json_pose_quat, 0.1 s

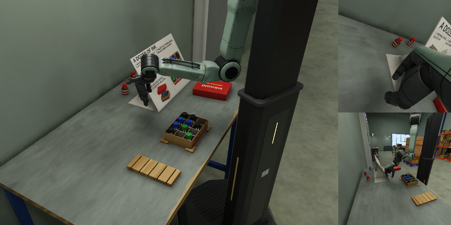R 319 334 114, -4 -7 -100, 98 -21 -3, 20, tips 20 29 148, 20 84 150, 8 53 89, -13 49 79. Base. Camera -738 887 842, 69 -46 -56, -55 -83 -1
{"arm": {"position": [0.319, 0.334, 0.114], "rotation": [0.013, 0.778, 0.627, -0.037], "gripper": 0.020, "thumb": [0.020, 0.029, 0.148], "index": [0.020, 0.084, 0.150], "middle": [0.008, 0.053, 0.089], "ring": [-0.013, 0.049, 0.079]}, "base": [0.000, 0.000, 0.000]}

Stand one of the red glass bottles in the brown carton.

{"arm": {"position": [0.361, 0.367, 0.118], "rotation": [0.019, 0.784, 0.618, -0.044], "gripper": 0.019, "thumb": [0.019, 0.029, 0.148], "index": [0.020, 0.084, 0.149]}}
